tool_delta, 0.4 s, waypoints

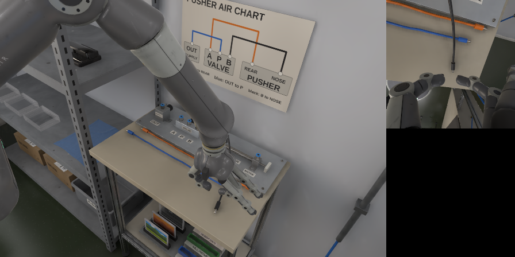R 103 672 542, 12 99 2, 88 -10 -46, 23, tips 0 -24 158, 30 125 157, 0 22 160, -30 125 157. Camera 752, 3 63 78, 100 -5 0

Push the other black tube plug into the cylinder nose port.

R489514527507492493500t500501501m500500500r500500500
